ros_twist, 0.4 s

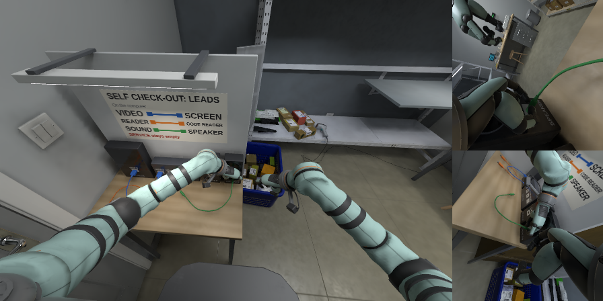R 409 -123 128, 12 -7 -99, 56 83 0, 15, tips 15 20 90, 14 58 92, 5 36 62. L 499 7 60, 34 0 -94, 0 100 0, 5, tips 17 -27 90, 16 -51 92, 5 -38 53. Base. Camera 88 5 655, 70 5 -71, 7 -100 0

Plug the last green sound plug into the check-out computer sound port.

right_twist: {linear: {x: 0.000, y: 0.000, z: 0.000}, angular: {x: 0.00, y: 0.00, z: 0.00}}
right_gripper: {position: 0.015}
right_thumb: {thumb_x: 0.000, thumb_y: 0.000, thumb_z: 0.000}
right_index: {index_x: 0.000, index_y: 0.000, index_z: 0.000}
right_middle: {middle_x: 0.000, middle_y: 0.000, middle_z: 0.000}
left_twist: {linear: {x: -0.113, y: 0.054, z: 0.086}, angular: {x: 0.00, y: 0.04, z: 0.44}}
left_gripper: {position: 0.012}
left_thumb: {thumb_x: -0.005, thumb_y: 0.009, thumb_z: 0.000}
left_index: {index_x: -0.003, index_y: -0.011, index_z: 0.000}
left_middle: {middle_x: 0.000, middle_y: 0.003, middle_z: 0.015}
cmd_vel: {linear: {x: 0.000, y: 0.000}, angular: {z: 0.000}}
